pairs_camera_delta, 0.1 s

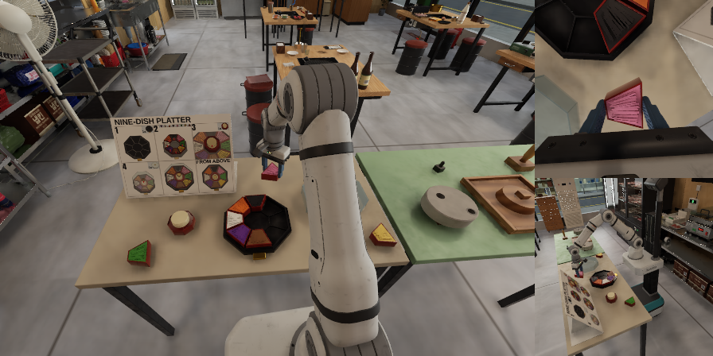R 20 -26 876, 0 71 71, -85 -37 37, 55. Base. Camera 1486, 0 -71 -71

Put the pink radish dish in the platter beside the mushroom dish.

position x=-1 y=+5 z=-9 rotation rx=-0.3 ry=+6.4 rz=+6.3 grip=-10 | base forward=+0 left=+0 turn_left=+0.0
